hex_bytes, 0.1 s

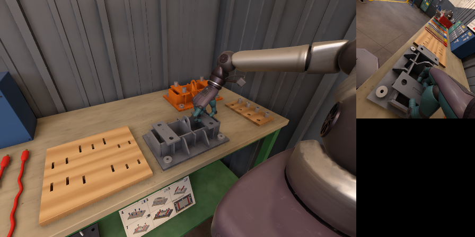R 113 383 554, 10 99 3, -86 10 -49, 28, tips 17 18 109, 17 76 108, 6 45 63, -11 43 56, -22 41 51. Base. Camera 434, 0 56 83, 100 -1 0

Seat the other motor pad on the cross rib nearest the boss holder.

7F58017EB800800800AC37EF7E17FD7FE82580B800800800800800800800800800800800800
